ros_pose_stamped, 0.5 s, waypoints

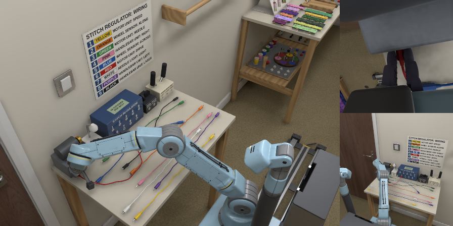R 649 346 884, 41 0 -91, 0 -100 0, 11. Base. Camera -134 749 1939, 44 -59 -67, -80 -59 -1
pose: {position: {x: 0.6492, y: 0.3461, z: 0.8838}, orientation: {x: 0.978, y: -0.002, z: 0.209, w: 0.001}}
gripper: {position: 0.0113}
base: {forward: 0.0000, left: 0.0000, turn_left: 0.000}

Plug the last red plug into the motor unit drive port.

pose: {position: {x: 0.6485, y: 0.3473, z: 0.8828}, orientation: {x: 0.978, y: -0.002, z: 0.209, w: 0.001}}
gripper: {position: 0.0263}
base: {forward: 0.0000, left: -0.0003, turn_left: 0.000}
